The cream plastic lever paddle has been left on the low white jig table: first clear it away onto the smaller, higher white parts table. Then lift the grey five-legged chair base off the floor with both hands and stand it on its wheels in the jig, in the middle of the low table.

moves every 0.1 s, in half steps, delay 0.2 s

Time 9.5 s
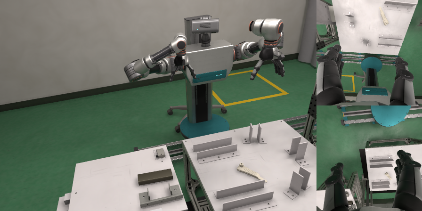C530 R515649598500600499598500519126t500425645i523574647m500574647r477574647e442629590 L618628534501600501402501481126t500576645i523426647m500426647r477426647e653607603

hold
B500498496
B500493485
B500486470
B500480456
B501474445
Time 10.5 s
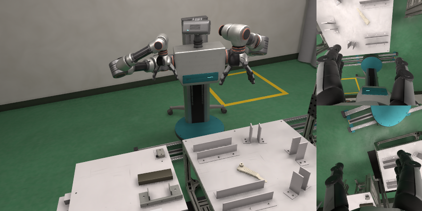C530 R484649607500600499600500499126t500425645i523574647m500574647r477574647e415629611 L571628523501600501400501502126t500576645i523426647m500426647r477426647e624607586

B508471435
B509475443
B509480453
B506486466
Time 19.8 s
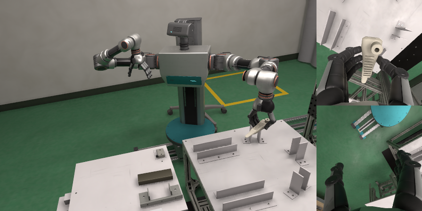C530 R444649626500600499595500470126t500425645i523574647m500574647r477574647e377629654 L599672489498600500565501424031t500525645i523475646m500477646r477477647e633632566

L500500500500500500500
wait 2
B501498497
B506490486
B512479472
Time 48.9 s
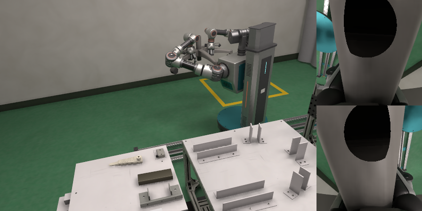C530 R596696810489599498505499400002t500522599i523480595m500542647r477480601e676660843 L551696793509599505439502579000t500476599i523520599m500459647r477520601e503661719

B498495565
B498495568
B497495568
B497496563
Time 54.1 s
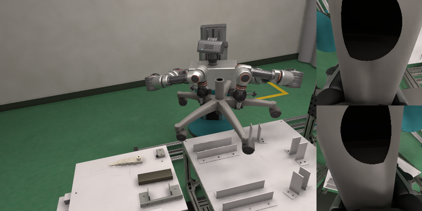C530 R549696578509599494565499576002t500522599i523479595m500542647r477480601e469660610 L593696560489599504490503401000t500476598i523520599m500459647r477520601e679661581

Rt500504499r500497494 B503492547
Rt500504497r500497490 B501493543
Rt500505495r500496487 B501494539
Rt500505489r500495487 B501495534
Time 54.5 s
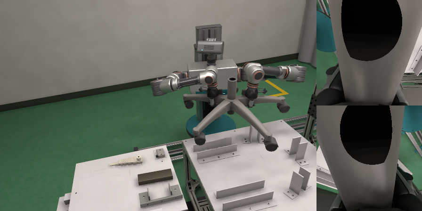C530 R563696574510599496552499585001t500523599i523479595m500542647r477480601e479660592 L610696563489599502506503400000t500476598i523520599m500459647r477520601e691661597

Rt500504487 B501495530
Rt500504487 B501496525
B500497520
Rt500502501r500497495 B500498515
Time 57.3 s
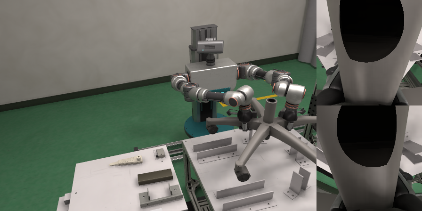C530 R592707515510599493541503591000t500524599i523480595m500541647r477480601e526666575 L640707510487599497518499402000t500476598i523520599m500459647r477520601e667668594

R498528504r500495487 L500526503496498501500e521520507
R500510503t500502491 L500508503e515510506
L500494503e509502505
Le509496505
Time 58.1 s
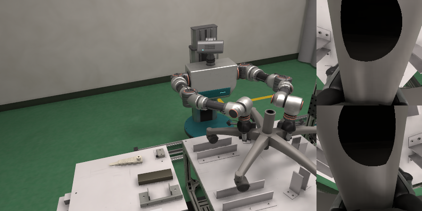C530 R592720514510599491541504591000t500523600i523480595m500541647r477480601e523672573 L640720509488599495518497402000t500476598i523520599m500459647r477520601e671675594

R500504500496502501500t500504488 L500502500496498501500
R502516499 L500514497494498502500
R502522499 L500522497
R503524500 L500522500
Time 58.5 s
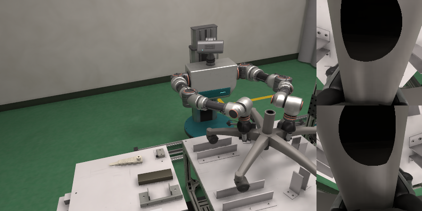C530 R592722514509599490541505591000t500524599i523480595m500541647r477480601e523673573 L640721509488599495518497402000t500476598i523520599m500459647r477520601e671676594

R501522502 L500522503
R500522503 L500522503
R500524503497502500500 L498522501
R501522502 L500522500
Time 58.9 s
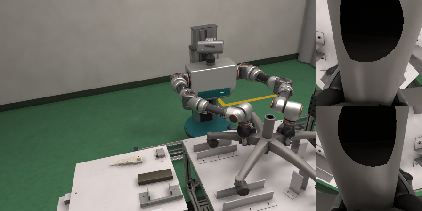C530 R593729514509599490541505591000t500524598i523480595m500541647r477480601e523677573 L640729509487599494518496402000t500476598i523520599m500459647r477520601e672680595

R501520502 L501520502
R500518503 L500516503
R500506503 L498504501
L498494501
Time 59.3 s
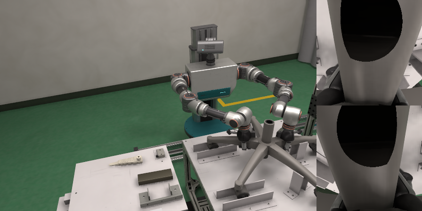C530 R593736514509599490541505591000t500524598i523480595m500541647r477480601e523681572 L641736509487599494518496402000t500476598i523520599m500459647r477520601e673685595

Rt500502502r500498496
Rt500501500r500497493
R500490503t500501499r500495489
R500494503t500501495r500495487 L498492501
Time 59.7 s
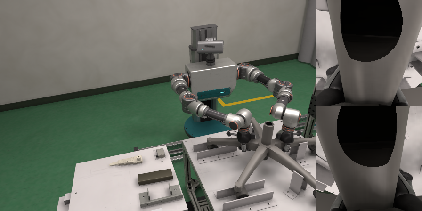C530 R593738514509599490541505591000t500524599i523480595m500541647r477480601e523682572 L640739509487599494518496402000t500476598i523520599m500459647r477520601e673686595

R500500503t500501492 L498496501
R501502502t500502491 L500500503
R501502502 L500500503
R501500502 L498498501
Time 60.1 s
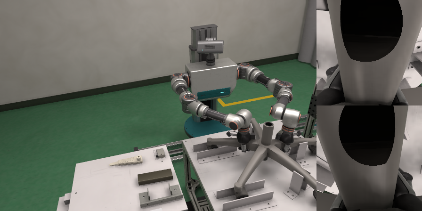C530 R593740514509599490541505591001t500523600i523480595m500541647r477480601e522682572 L640740509487599494518496402000t500476598i523520599m500459647r477520601e673686595

R500500503 L498498501
R500500503 L498500501
R500504503 L498504501e504500499
R498490501500500500500 L501490502500498500500
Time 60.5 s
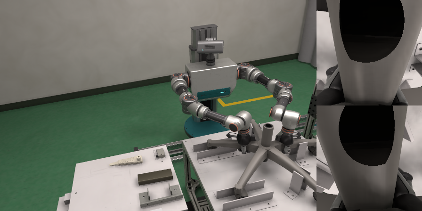C530 R593742514510599490541505591001t500522599i523480595m500541647r477480601e522684572 L640742509488599494518496402000t500476598i523520599m500459647r477520601e673688595

R500490500 L500490500498498501500
R500490500497502500500
hold
hold
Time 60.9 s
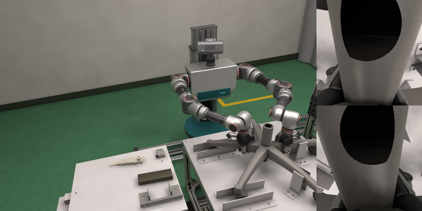C530 R593742514509599491540505591001t500522599i523480595m500541647r477480601e522684572 L640742509488599494518496402000t500476598i523520599m500459647r477520601e673687595

hold
R501498502t500502499r500499497 L500498500498500501500t500499501r500502497
R501498502497502500500t500501500r500499499 Lr500501499
Rt500499500i500501500r500500499 Lt500501500i500499500r500500499
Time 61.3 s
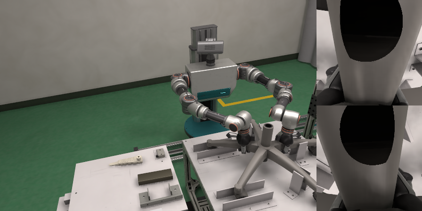C530 R593742514509599490541505591001t500522599i523480595m500541647r477480601e522684572 L640742509488599494518496402000t500476598i523520599m500459647r477520601e673687595

Rm500501500r500500499 Lm500499500r500500499
Rt500499500i500501501m500502500r500501499 Lt500501499i500499501m500498500r500499499
Rt500498499i500501501m500504500r500501499 Lt500501499i500499501m500496500r500499499
Rt500495507i500505512m500505500r500505509 Lt500505506i500495511m500495500r500495509
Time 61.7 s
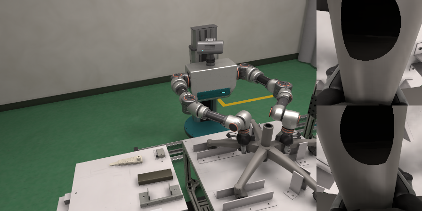C530 R593742514509599489541506591002t500521602i523481596m500541647r477481603e522684572 L640742509488599493518495402001t500478601i523519599m500459647r477519603e673687595

Rt500475529i500520535m500510500r500525531 Lt500527531i500477534m500490500r500475531
Rt500447539i500549546m500514500r500542538 L498500501t500552540i500456543m500486500r500454539
Rt500435533i500547537m500517500r500559533 Lt500571534i500443535m500483500r500430532
Rt500448520i500537519m500515500r500538517 Lt500552519i500461517m500485500r500462515
Rt500473507i500523505m500508499r500523505 Lt500526506i500477504m500491499r500480503
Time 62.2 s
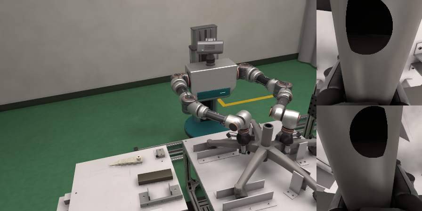C530 R593741514510599489541506591028t500505624i523497628m500551647r477499630e522684572 L640741509487599493518495402028t500495625i523502630m500449647r477500631e674687595

Rm500501499 Lt500505500m500498499r500500499
Rt500501499m500497500 Lt500499499i500496500m500502499
Ri500504501m500496500r500502500 Li500498500m500504500r500500501
Rm500496500 Lm500504500
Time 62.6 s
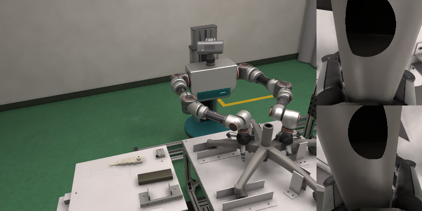C530 R593741514509599489541506591090t500456645i523536646m500564647r477539647e522684572 L640741509487599493518496402090t500543645i523462646m500436647r477460646e674687595

Ri500502500m500496500 Li500499500m500504500
Rm500496500 Lm500505500
Rm500495500 Lm500505500
Rm500495500 Lm500505500
Rm500495500 Lm500505500
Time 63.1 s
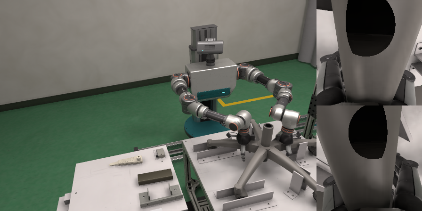C530 R593741514509599489541506591082t500457645i523541646m500557647r477540647e522684572 L640741509487599493518496402082t500542645i523460646m500442646r477459647e673687595

Rm500495500 Lm500505500
Rm500495500 Lm500505500
Rm500495500 Lm500505500
Rm500495500 Lm500505500
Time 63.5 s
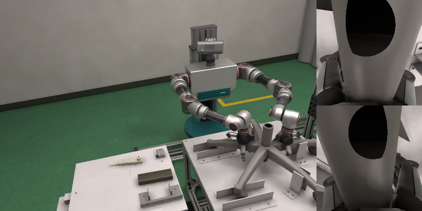C530 R593741514509599489541506591076t500457645i523541646m500552646r477540647e522684572 L640741509487599493518496402077t500542645i523460646m500448646r477459647e674687595

Rm500495500 Lm500505500
Rm500495500 Lm500505500
Rm500495500 Lm500505500
Rm500496500 Lm500505500
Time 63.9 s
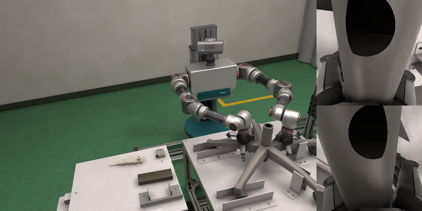C530 R593741514509599489541506591071t500457645i523541646m500546646r477540647e522684572 L640741509487599493518496402071t500542645i523460646m500454646r477459647e674687595

hold
R498484501 L502484499
R497458505 L504458502
R493428508 L508430504
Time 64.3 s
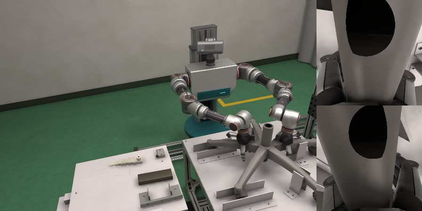C530 R593741514509599489541506591067t500457645i523541646m500542646r477540647e522684572 L640741509487599493518496402066t500542645i523460646m500459646r477459647e674687595

R492410509 L512408506
R490400510 L513400510
R491398515503500500500 L511398514
R492402529 L507400528
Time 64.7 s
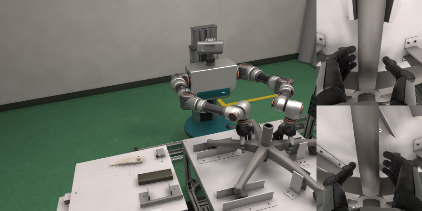C530 R591725516510599488541507591066t500457645i523541646m500542646r477540647e520676572 L642725510487599493518495402066t500542645i523460646m500459646r477460647e674681595

R492408545 L500408546e532452518
R491416556 L495420558
R490428561 L491432560
R494448553 L492448552
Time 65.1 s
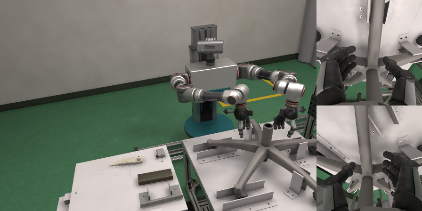C530 R589703523510599489541506591066t500457645i523541646m500542646r477540647e517665574 L643703518487599492518495402066t500542645i523460646m500459646r477460647e679670598

R495462539 L495460539
R499478524 L497478525
R499492508
L500500500502500499500
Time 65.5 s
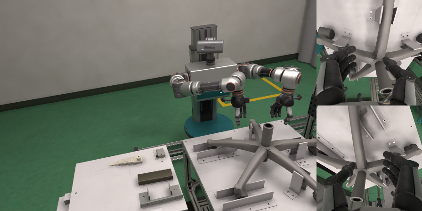C530 R588692534510599489541506591066t500457645i523541646m500542646r477540647e511658575 L642692528488599492518495402066t500542645i523460646m500459646r477460647e686665603

hold
R500502500500498500500
hold
hold
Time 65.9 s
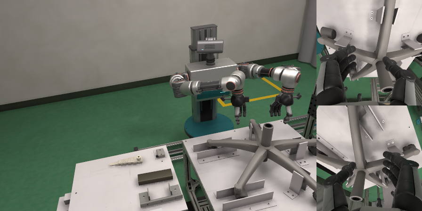C530 R588692534509599490541506591066t500457645i523541646m500542646r477540647e511657576 L642692529488599493518495402066t500542645i523460646m500459646r477460647e687665604

hold
L500502500
R498500501 L499504498
hold
hold
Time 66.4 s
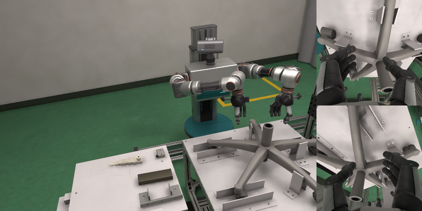C530 R588692534510599490541506591066t500457645i523541646m500542646r477540647e511657576 L642692528488599493518495402066t500542645i523460646m500459646r477460647e687665604

hold
hold
hold
hold
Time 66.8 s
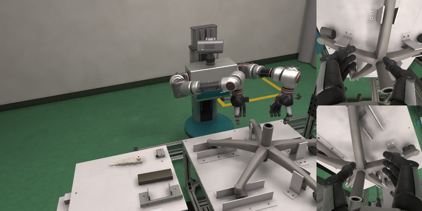C530 R588692534510599490541506591066t500457645i523541646m500542646r477540647e510657576 L642693528488599493518495402066t500542645i523460646m500459646r477460647e686665603

hold
hold
hold
hold
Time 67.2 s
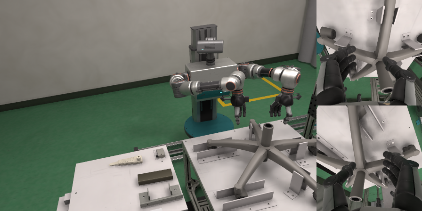C530 R588692534510599490541506591066t500457645i523541646m500542646r477540647e510657576 L642693528488599493518495402066t500542645i523460646m500459646r477460647e686665603

done
